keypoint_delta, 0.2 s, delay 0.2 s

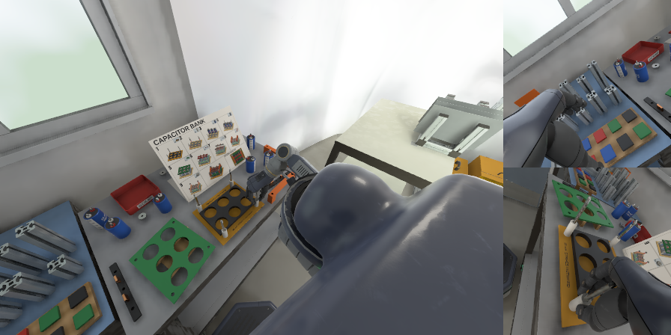R 22 593 405, -2 100 -7, -95 -4 -30, 10, tips 15 34 124, 24 59 125, 6 58 125, -10 43 56, -22 42 51. L -490 400 -69, 1 98 21, 66 15 -74, 96, tips 15 12 123, 21 -106 124, 4 -106 125, -13 -107 122, -28 -104 102. Base. Head -48 45. Camera 643, 0 70 71, 100 0 0

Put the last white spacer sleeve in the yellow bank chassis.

R500500500508501502493501497t500495500i500505500m500504500r500499500l500500500 L500500500 B500500500
